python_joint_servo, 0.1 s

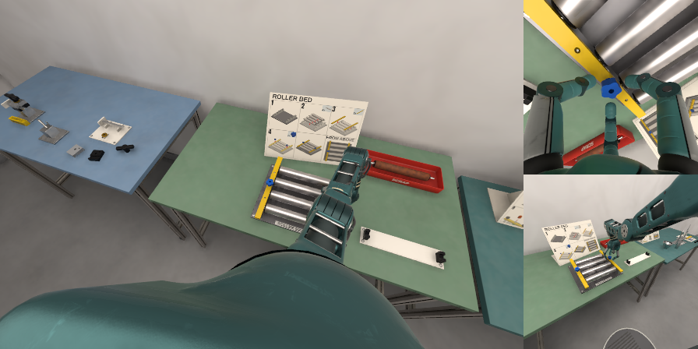R joints 9 44 41 -16 -107 -37, 574 -92 90, 19 10 -98, 88 43 22, 48, tips 0 -33 152, 28 16 152, -28 16 152. Torso joints 828. Base. Camera 96 26 861, 52 21 -83, 37 -93 0
arm.servo_j([0.164, 0.763, 0.716, -0.279, -1.872, -0.649])
arm.gripper.move(0.048)
arm.move_thumb(0.000, -0.033, 0.152)
arm.move_index(0.028, 0.016, 0.152)
arm.move_middle(-0.028, 0.016, 0.152)
torso.move(0.828)
base.move(0.000, 0.000, 0.000)

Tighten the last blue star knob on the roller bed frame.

arm.servo_j([0.147, 0.717, 0.810, -0.438, -1.736, -1.141])
arm.move_index(0.028, 0.017, 0.151)
